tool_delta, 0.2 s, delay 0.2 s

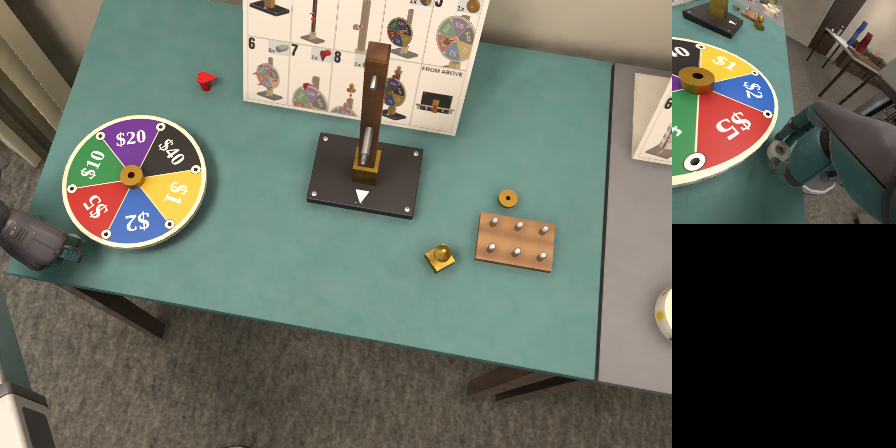R -470 1079 330, 9 98 15, 85 0 -53, 24, tips 15 27 122, 24 66 123, 6 66 123, -8 29 64, -17 31 56. Base. Camera 1131, 0 95 32, 100 0 0

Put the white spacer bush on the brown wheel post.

R528540443500523495485t502518494i498490498m500492497r500500498l500500501
